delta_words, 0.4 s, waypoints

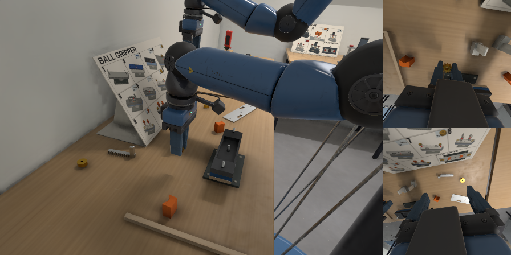R 11 189 813, 0 100 0, 30 0 95, 94. L -12 339 450, 0 100 0, 38 0 93, 22. Base. Camera 426, 3 52 85, 100 -6 0

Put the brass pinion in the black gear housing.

R right 0 L right 98 up 42 away 20 ccw 3 close 22 B500500500
